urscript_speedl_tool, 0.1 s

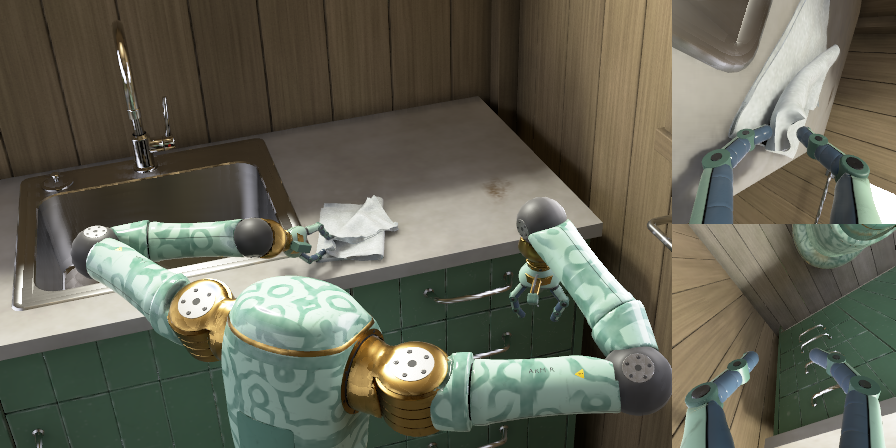R 236 862 1123, 3 99 10, -96 0 27, 36, tips 0 -24 97, 0 23 97. L -87 915 1431, 64 50 58, 37 -87 34, 17, tips 0 14 96, 0 -13 96. Camera 1856, -4 52 85, 100 7 0

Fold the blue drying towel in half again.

speedl(in_tool([0.000, 0.000, 0.000, 0.00, 0.00, 0.00]), a=5) # right
rq_move(144) # right
set_thumb([0.000, 0.000, 0.000]) # right
set_index([0.000, 0.000, 0.000]) # right
speedl(in_tool([0.042, 0.013, -0.064, 0.00, 0.00, 0.00]), a=5) # left
rq_move(202) # left
set_thumb([0.000, -0.012, 0.002]) # left
set_index([0.000, 0.000, 0.000]) # left
